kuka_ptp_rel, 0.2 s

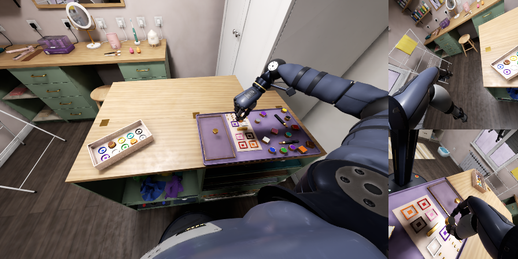R joints 75 79 -80 93 124 -81 -85, 431 -387 94, 0 0 -100, -9 100 0, 10, tips 15 29 124, 16 65 125, 7 44 63, -10 42 56, -22 41 51. L joints 86 96 -49 126 86 -94 44, 381 421 309, 0 0 -100, -97 -26 0, 96, tips 15 12 123, 21 -106 124, 4 -106 125, -13 -107 122, -28 -104 102. Torso joints 691. Camera 120 -29 536, 58 -23 -78, -37 -93 0

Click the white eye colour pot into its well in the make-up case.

R: PTP_REL {A1 3.06, A2 -3.12, A3 -3.34, A4 4.54, A5 -1.06, A6 4.58, A7 6.36}
R: GRIP(0.0)
L: PTP_REL {A1 0.03, A2 -0.08, A3 0.08, A4 0.00, A5 0.01, A6 -0.13, A7 0.04}
